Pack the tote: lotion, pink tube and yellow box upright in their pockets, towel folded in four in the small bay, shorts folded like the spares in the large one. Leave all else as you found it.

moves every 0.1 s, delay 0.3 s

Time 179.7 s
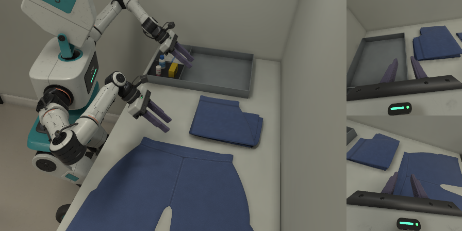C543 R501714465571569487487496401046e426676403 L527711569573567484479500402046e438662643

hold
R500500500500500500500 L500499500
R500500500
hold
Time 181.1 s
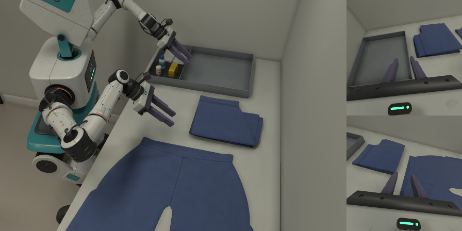C543 R505713475574567493491500400046e435676408 L522711578573567484479500402043e427663648

B487499570
B486499574
L499500500 B486499578
B485499580
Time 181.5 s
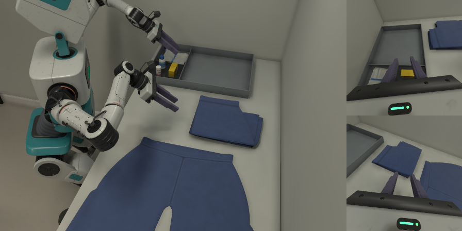C543 R508714498574567507509500400046e451676419 L507711602574567497496500400043e401664654

R500500501 L500500501 B485499580
B485499580
B486499579
B486499577
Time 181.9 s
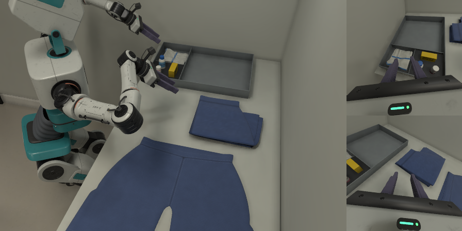C543 R506714529570567523532500405046e469676439 L480711630573567515520500402043e364664655

B486499573
B487499568
B489499562
R501500499 L501500499 B490500556
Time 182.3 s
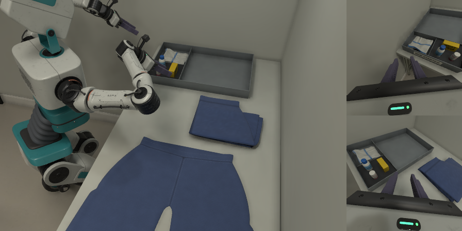C543 R496714559563567540554500416046e481676463 L446711651567567532542500409043e328664648

Le502495498 B491500549
B492500541
B494500533
L501501500 B496500524
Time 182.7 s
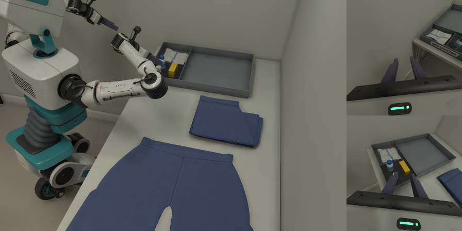C543 R483714580554567551569500427046e487676483 L417711661560567544559500419043e301664635

R500500499 B497500514
L502500500 B497500505
R501500499 B491500500
B477500499
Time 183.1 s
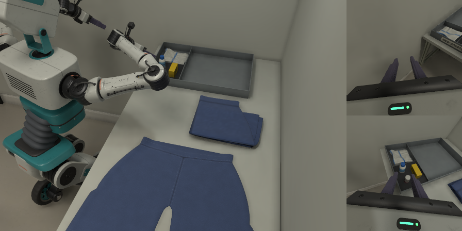C543 R474713591548567556576500435046e489676495 L400711664555567550567500426043e288663626

B462500500
B450500500
B444500500
B444500500
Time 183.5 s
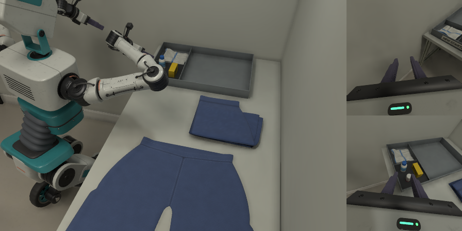C543 R471714588547567557577500436046e486676491 L397711661554567550568500427043e285662621

B448500499
B457500499
B470500500
B486500500
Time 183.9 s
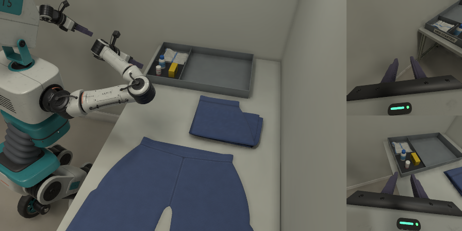C543 R459713567548567557577500436046e474676471 L384711640554567551568500427043e273662602

B497500497
B501500491
B499500483
B495500475
